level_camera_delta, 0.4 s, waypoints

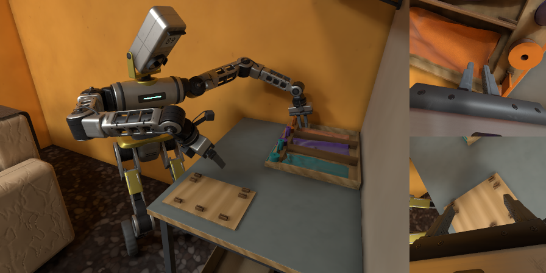R 13 411 693, 47 79 39, 64 0 -77, 100. L 519 531 1220, 31 95 2, -85 27 46, 18. Base. Camera 1321, 0 44 90, 100 1 0

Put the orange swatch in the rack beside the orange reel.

L592389436491498473500 B500500500
